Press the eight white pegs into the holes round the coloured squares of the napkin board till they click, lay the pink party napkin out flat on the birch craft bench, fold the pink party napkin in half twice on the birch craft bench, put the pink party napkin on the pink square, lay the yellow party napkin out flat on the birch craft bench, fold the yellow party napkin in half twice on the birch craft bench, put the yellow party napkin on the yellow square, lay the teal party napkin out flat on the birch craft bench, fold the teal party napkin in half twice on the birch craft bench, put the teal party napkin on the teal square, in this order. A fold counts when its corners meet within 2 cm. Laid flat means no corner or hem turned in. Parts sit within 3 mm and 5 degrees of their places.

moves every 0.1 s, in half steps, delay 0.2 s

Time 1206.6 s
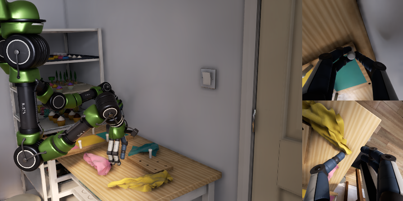C512 R466614521500600500465500406038t500472645i512527646m488527647e387604512 L441634716497600509599502512000t500510645i512489646m488496645e367582645

hold
L496506499
L498498500
hold
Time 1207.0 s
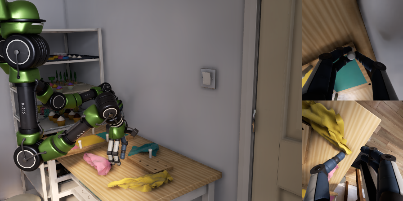C512 R466614521500600500465500406038t500472645i512527646m488527647e387604512 L441635716497600509599502512000t500510645i512489646m488496645e367581645

hold
hold
L498498498
hold
hold
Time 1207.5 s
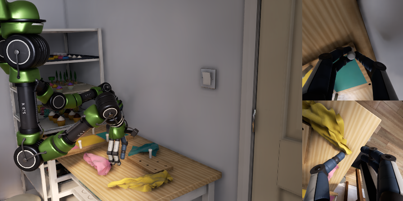C512 R466614521500600500465500406038t500472645i512527646m488527647e387604512 L441635716497600509599502512000t500510645i512489646m488496645e367582645

hold
L498500498
L498502498
hold
L498502498
